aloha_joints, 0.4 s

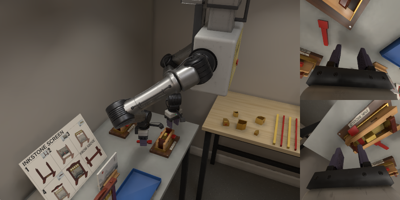R joints 52 12 -117 116 42 -80 -31, 200 10 131, 0 0 -100, 52 85 0, 40. L joints 62 38 -121 110 46 -58 -68, 319 177 94, 0 0 -100, -34 94 0, 46. Torso joints 560. Base. Camera -161 1259 1114, 32 -78 -53, -93 -38 0
[1.077, 0.661, -2.106, 1.927, 0.799, -1.018, -1.191, 0.49, 0.916, 0.204, -2.035, 2.016, 0.725, -1.403, -0.548, 0.42, 0.560, 0.000, 0.000, 0.000]

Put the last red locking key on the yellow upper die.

[0.998, 0.480, -2.070, 1.784, 0.802, -1.042, -1.140, 0.49, 0.838, 0.413, -1.837, 2.095, 0.703, -1.477, -0.039, 0.42, 0.561, 0.000, 0.000, 0.000]
